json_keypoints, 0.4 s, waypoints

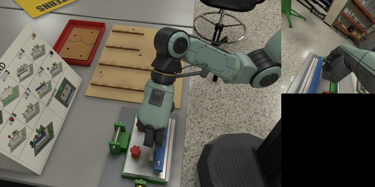R 603 213 1070, 0 -1 -100, 40 92 -1, 31, tips 20 31 148, 31 81 150, 8 81 150, -13 52 68. Base. Camera 669 587 1705, -2 -64 -77, -100 4 0
{"arm": {"points": [603.6, 213.4, 1189.6, 593.0, 189.4, 1069.8, 613.3, 236.0, 1069.5], "thumb": [19.8, 30.9, 148.4], "index": [30.9, 80.6, 149.8], "middle": [7.7, 81.0, 149.6], "ring": [-13.3, 52.0, 67.8]}, "base": [0.0, 0.0, 0.000]}

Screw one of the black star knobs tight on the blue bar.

{"arm": {"points": [606.0, 272.9, 1183.1, 599.2, 256.3, 1063.1, 611.9, 290.2, 1063.1], "thumb": [20.4, 45.2, 144.8], "index": [29.9, 73.4, 148.2], "middle": [8.2, 75.2, 147.1], "ring": [-13.3, 52.1, 67.9]}}
